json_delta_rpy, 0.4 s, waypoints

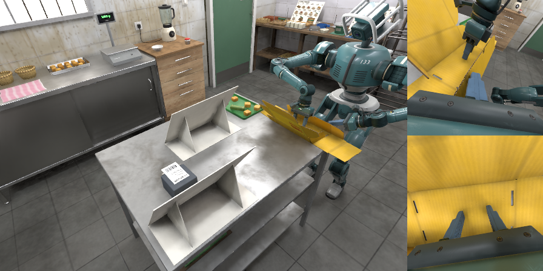R 475 -46 838, 16 5 -99, 2 -100 -5, 50. L 409 100 893, 18 -88 -44, -98 -21 1, 0. Base. Camera 1557 526 1634, -46 -65 -60, -79 61 -6

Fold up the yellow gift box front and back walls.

{"right": {"position": {"x": -2.3, "y": -1.5, "z": -6.0}, "rotation": {"roll": 7.8, "pitch": -0.4, "yaw": 0.2}}, "left": {"position": {"x": -32.9, "y": 38.6, "z": -17.1}, "rotation": {"roll": 2.3, "pitch": -0.3, "yaw": -13.9}}, "base": {"forward": 0.1, "left": 0.0, "turn_left": 0.0}}
